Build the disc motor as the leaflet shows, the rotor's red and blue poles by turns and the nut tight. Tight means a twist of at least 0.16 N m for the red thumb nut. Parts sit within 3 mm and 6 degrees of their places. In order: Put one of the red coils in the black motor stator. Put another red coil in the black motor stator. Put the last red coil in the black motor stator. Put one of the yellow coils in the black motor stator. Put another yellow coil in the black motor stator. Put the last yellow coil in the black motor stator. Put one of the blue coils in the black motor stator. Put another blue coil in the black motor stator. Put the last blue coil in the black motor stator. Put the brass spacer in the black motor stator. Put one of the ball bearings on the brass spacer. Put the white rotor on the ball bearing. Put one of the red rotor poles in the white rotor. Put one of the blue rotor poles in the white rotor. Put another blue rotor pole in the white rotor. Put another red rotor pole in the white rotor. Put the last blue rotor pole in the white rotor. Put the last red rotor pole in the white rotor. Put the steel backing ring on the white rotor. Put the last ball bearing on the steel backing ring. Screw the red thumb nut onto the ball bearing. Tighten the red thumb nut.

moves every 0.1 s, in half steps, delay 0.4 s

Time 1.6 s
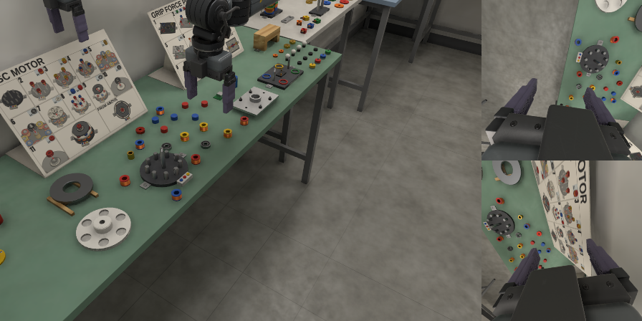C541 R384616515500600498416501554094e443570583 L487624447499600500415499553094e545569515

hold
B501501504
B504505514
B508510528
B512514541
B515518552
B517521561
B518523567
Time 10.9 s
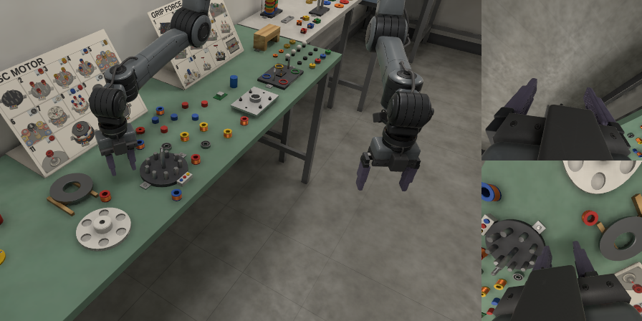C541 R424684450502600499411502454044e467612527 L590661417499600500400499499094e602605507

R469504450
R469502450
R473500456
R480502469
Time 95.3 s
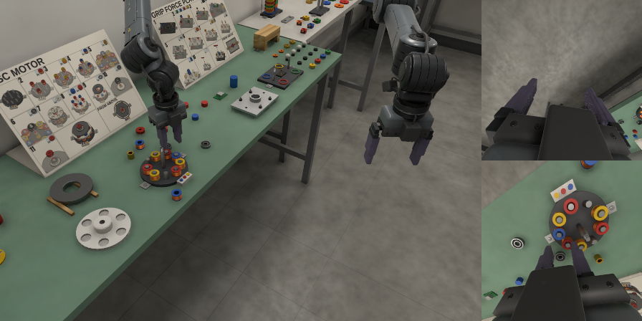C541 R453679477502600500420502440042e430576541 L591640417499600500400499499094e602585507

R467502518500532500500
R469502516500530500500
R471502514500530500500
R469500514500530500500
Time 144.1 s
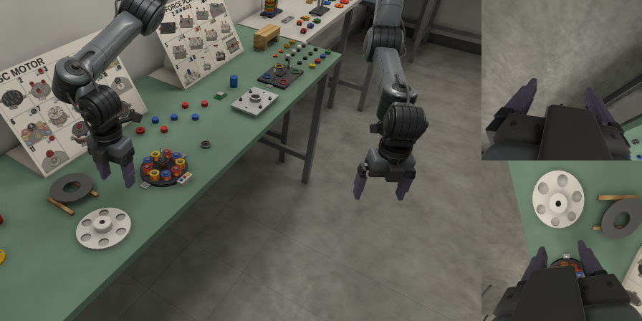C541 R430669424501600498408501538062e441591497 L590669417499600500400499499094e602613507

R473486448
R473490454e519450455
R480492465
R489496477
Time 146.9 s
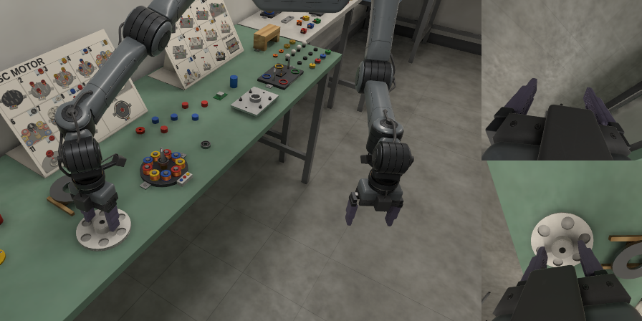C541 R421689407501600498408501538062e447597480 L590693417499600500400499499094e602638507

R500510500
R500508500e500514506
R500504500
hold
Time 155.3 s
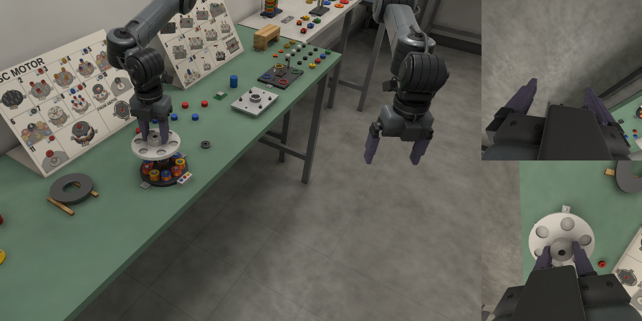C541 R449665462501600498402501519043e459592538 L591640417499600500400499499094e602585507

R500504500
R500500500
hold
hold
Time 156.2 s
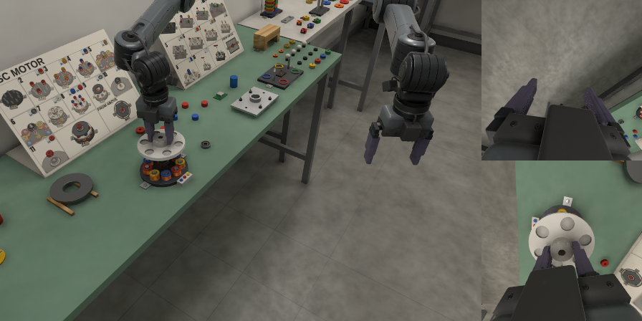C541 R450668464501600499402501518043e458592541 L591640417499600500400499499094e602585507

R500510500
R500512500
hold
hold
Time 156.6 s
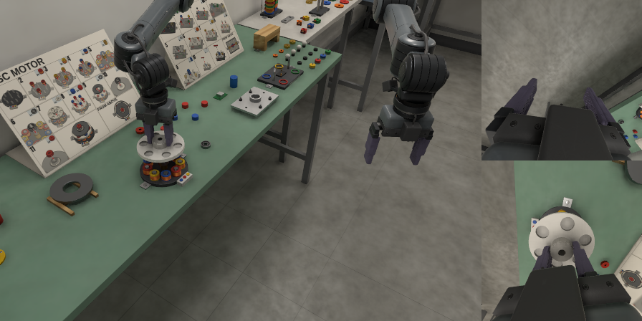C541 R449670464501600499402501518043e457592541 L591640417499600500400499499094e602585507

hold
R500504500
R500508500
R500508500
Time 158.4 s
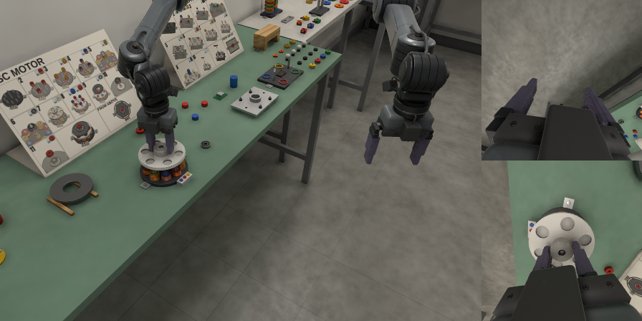C541 R450677464501600499402501518043e454591541 L591640417499600500400499499094e602585507

R500508500
R500504500
R500504500
R500504500
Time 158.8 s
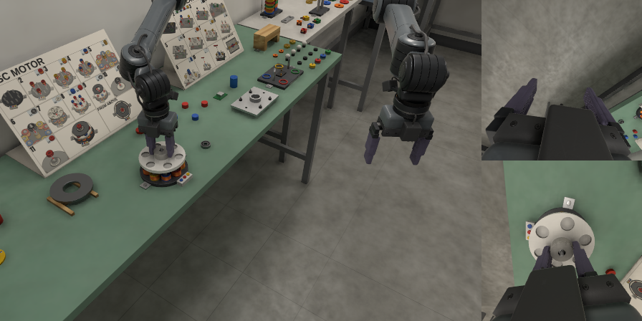C541 R450680464501600499402501518043e453590540 L591640417499600500400499499094e602585507

R500502500
hold
hold
R500500500
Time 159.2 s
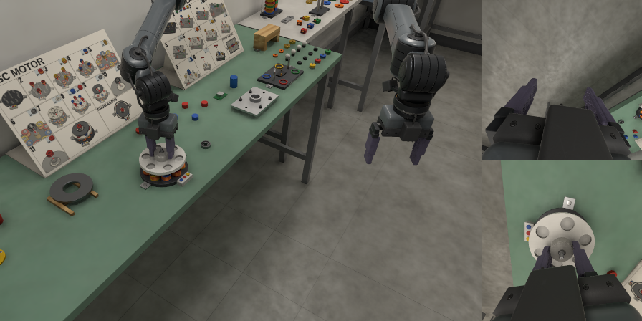C541 R450681464501600499402501518043e453590540 L591640417499600500400499499094e602585507

R500502500
R500502500
R500502500
R500502500
R500502498
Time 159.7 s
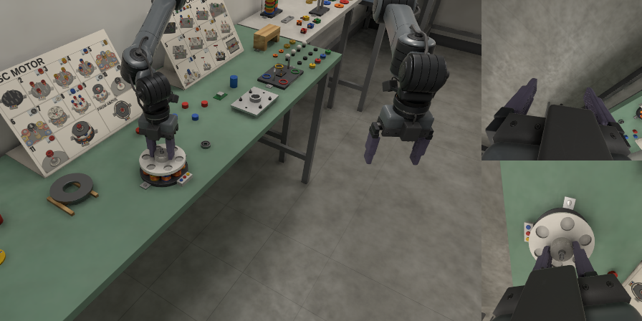C541 R450682464501600499402501518043e453590540 L591640417499600500400499499094e602585507

R500502498
hold
hold
R500504500
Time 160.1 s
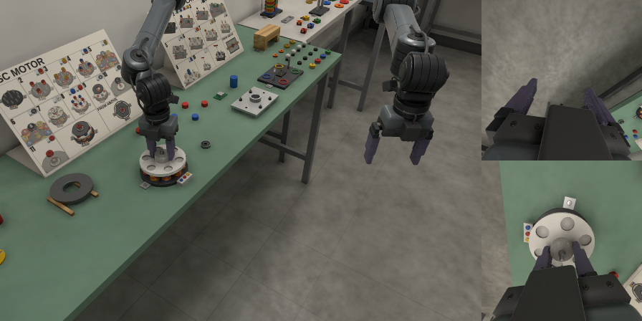C541 R450682464501600499402501518043e453590540 L591640417499600500400499499094e602585507

hold
R500506500
R500508500
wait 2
R500506500
R500504500498500500515
R500502500498500500513
hold
R500502500500500500500
hold
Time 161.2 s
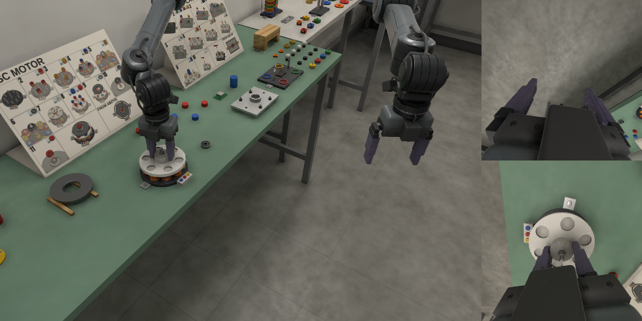C541 R449682463501600499402501518043e453590540 L591640417499600500400499499094e602585507

hold
hold
R500492500
R498482500
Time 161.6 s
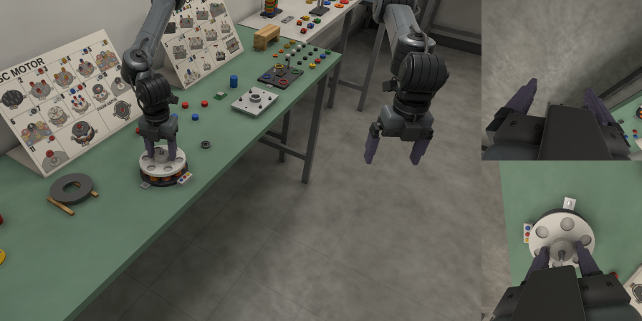C541 R449683463501600498402501518056e453590540 L591640417499600500400499499094e602585507

R500470500
R502462502
R502462502
R498468502
R498476500
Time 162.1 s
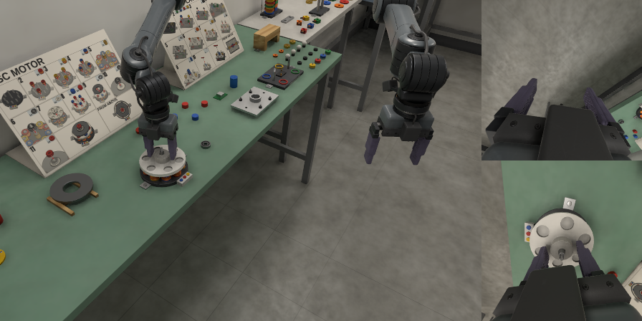C541 R449680463501600498402501518056e454590541 L591640417499600500400499499094e602585507

R500486500
R500494500
R500498500
hold
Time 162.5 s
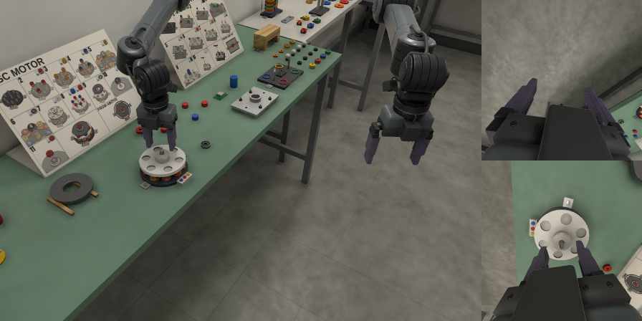C541 R449672464501600498402501518056e456591542 L591640417499600500400499499094e602585507

hold
R499500514
R496500530500502500482
R493502549
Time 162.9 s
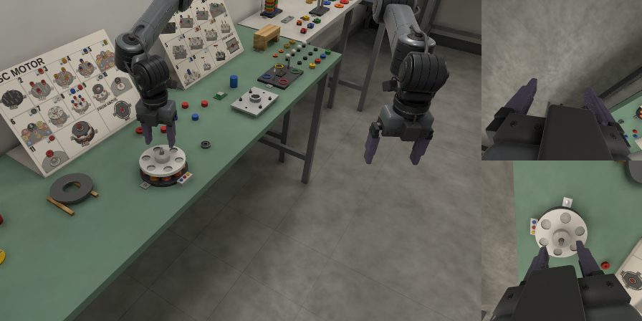C541 R449670464501600498402501518056e456591541 L591640417499600500400499499094e602585507

R494504563500502500500
R493506575
R491508583500502500500
R487510583500504500500
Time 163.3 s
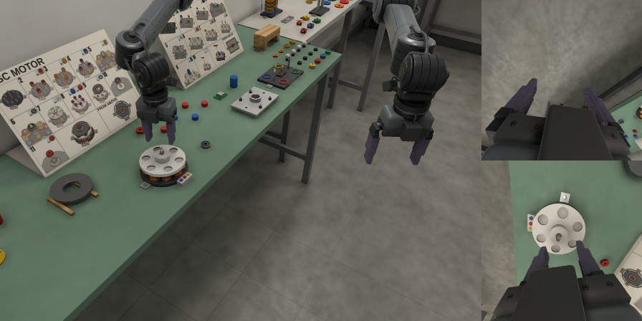C541 R449670470501600498402501518056e457592547 L591640417499600500400499499094e602585507

R485512581
R485514581
R485516581
R487520577
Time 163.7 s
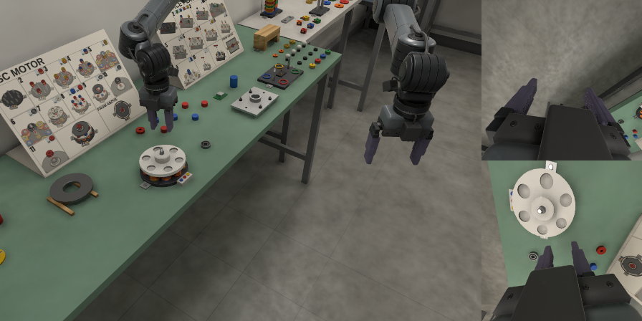C541 R447672488501600498402501521038e456590564 L591640417499600500400499499094e602585507

R490526569500502500500
R495538544
R497544520
R498538506
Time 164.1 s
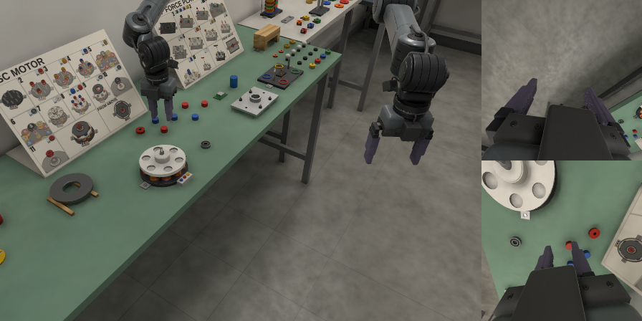C541 R444676505501600498402501521038e453584580 L591640417499600500400499499094e602585507

R500526504
R500514502
hold
hold
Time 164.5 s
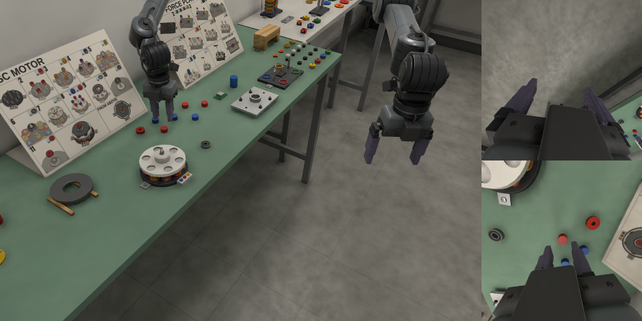C541 R443684512501600498402501522038e452582583 L591640417499600500400499499094e602585507

hold
R500506498
R498512494
R498516494
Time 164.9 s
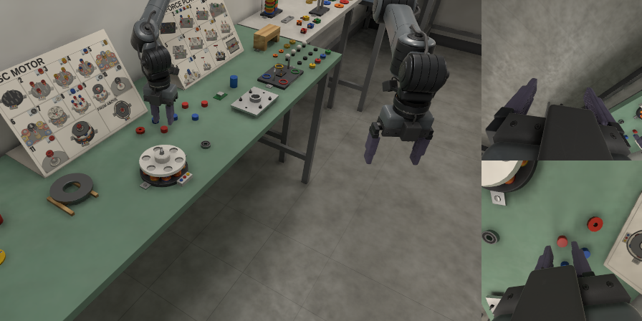C541 R443686512501600498402501522038e452582583 L591640417499600500400499499094e602585507

R496518496
R496520498
R498516498
R498512500
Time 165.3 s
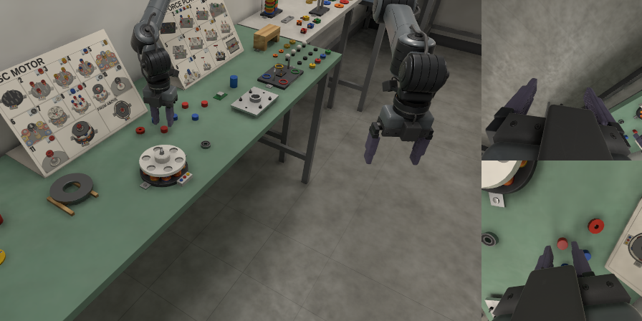C541 R442688511501600498402501522038e452583581 L591640417499600500400499499094e602585507

R498508502
R500504502
R500502502
hold
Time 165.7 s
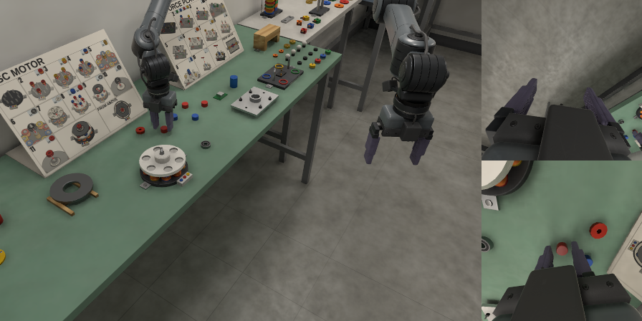C541 R442692511501600498402501522038e451584579 L591640417499600500400499499094e602585507

R500500500500500500481
hold
hold
hold
hold
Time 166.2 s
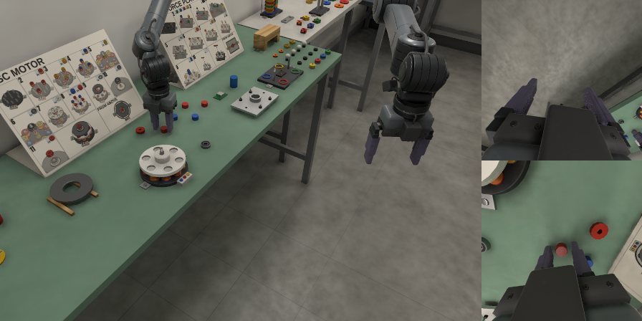C541 R442693511501600498402501522038e451584579 L591640417499600500400499499094e602585507

hold
R500500500500500500495
hold
hold
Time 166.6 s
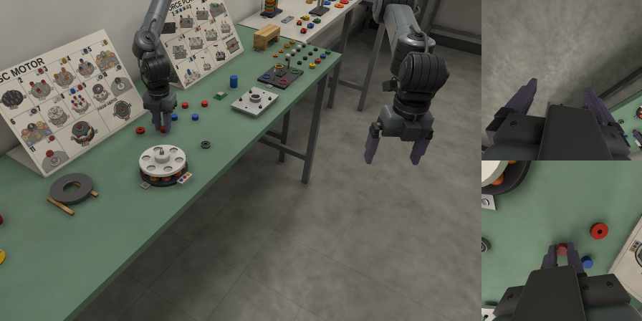C541 R442693511501600498402501522023e451584579 L591640417499600500400499499094e602585507

R500486500
R500470500
R500456494
R505448482
R516450461
R524460440
R527472426
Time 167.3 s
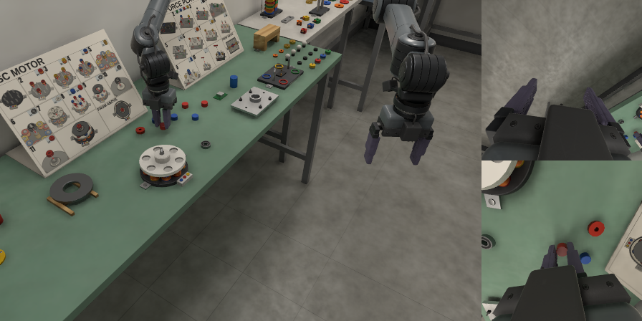C541 R442687510501600498402501522023e452583581 L591640417499600500400499499094e602585507

R527480422
R527490424
R525496426
R526498428
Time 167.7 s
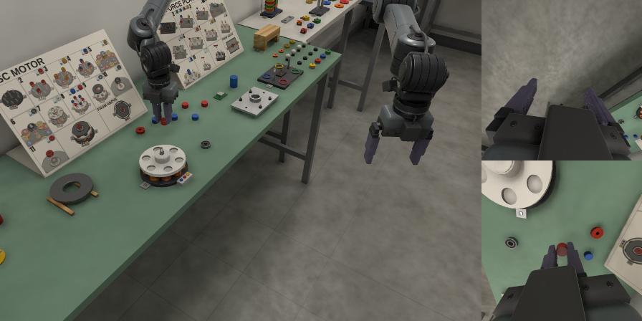C541 R446678498501600498402501522023e455587574 L591640417499600500400499499094e602585507

R524498430
R520504443
R515514459
R509520479
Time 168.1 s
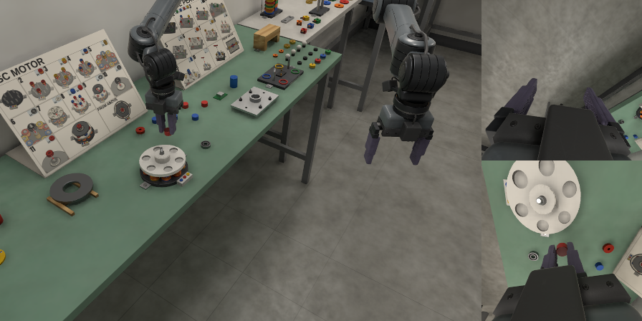C541 R452676482501600498402501522023e458592560 L591640417499600499400499499094e602585507

R504520494
R500512500
hold
hold
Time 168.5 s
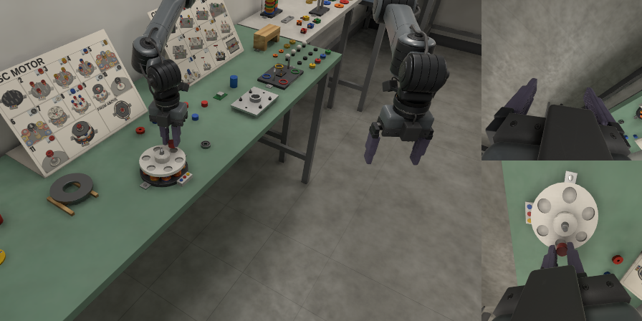C541 R456679472501600498402501522023e458592551 L591640417499600499400499499094e602585507

R502502502
R502504504
R500504504
R500504502
R502504500
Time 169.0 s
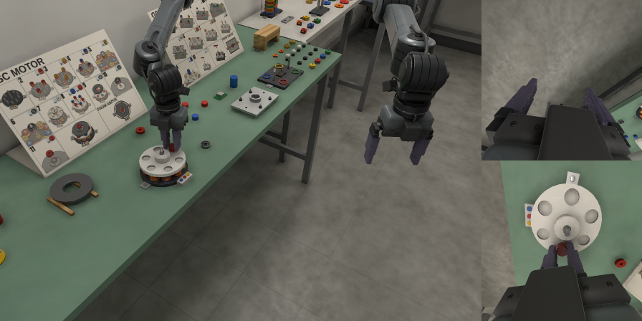C541 R456680472501600498402501522023e458592551 L591640417499600500400499499094e602585507

R502504500
R500504502
hold
R500502502
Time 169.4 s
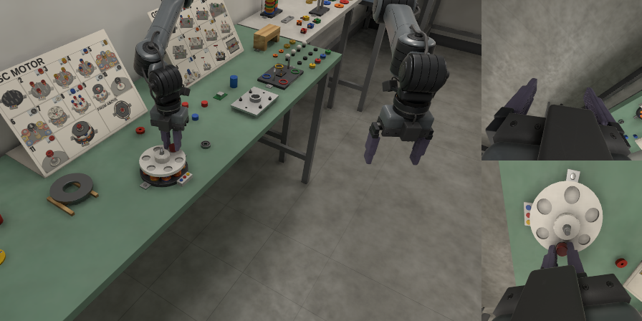C541 R456681473501600498402501522023e457592551 L591640417499600500400499499094e602585507

hold
hold
R500502500
R500504500
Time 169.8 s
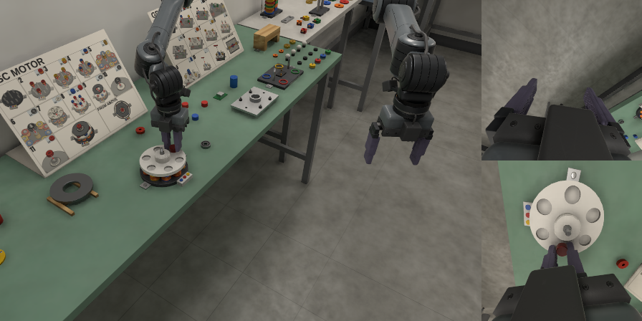C541 R456682473501600498402501522023e457592551 L591640417499600500400499499094e602585507

R500504500
R500504502
R502504502
R502504502
L500500500
hold
